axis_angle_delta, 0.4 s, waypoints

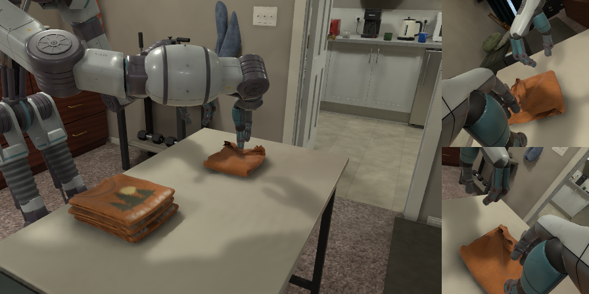R 765 122 125, -3 4 -100, -32 95 5, 37, tips 22 29 153, 30 87 154, 6 87 155. L 565 201 133, 13 2 -99, -95 -27 -13, 37, tips 22 -29 153, 30 -87 155, 6 -86 155. Base. Camera 1139 -802 515, -40 83 -39, 90 44 1

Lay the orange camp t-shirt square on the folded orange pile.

right position: 0.6 -1.0 -2.5; rotation: 0.63 0.15 0.76 5.4; thumb: 0.0 0.0 0.0; index: 0.0 -0.1 0.0; middle: 0.0 0.0 0.0
left position: 5.7 -5.7 -2.6; rotation: 0.03 0.03 1.00 27.7; gripper: 3.7; thumb: -0.1 0.0 0.0; index: 0.0 0.0 0.0; middle: 0.0 0.0 0.0
